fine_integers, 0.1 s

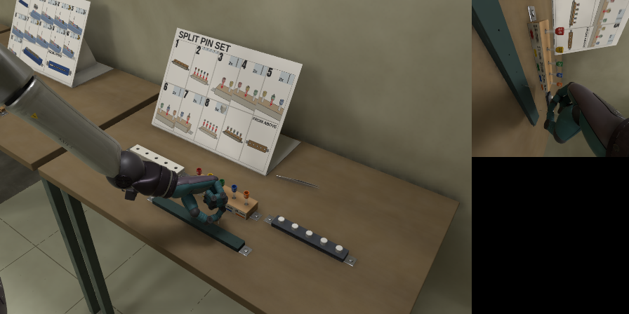R 565 86 50, 20 -74 -64, 97 26 0, 0, tips 18 39 106, 20 51 108, 6 44 65, -10 41 58, -21 41 53. Base. Camera 181 -442 725, 50 62 -61, 78 -63 0
56520,8552,5011,14362,18733,-6676,0,1752,3936,10609,1965,5088,10795,633,4420,6528,-962,4116,5850,-2135,4091,5305,0,0,0

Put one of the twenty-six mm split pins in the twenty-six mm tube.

58499,8941,8738,14366,18739,-6681,18,1835,4332,10410,2003,4793,10615,634,4440,6449,-967,4183,5730,-2083,4070,5323,-19,-4,0
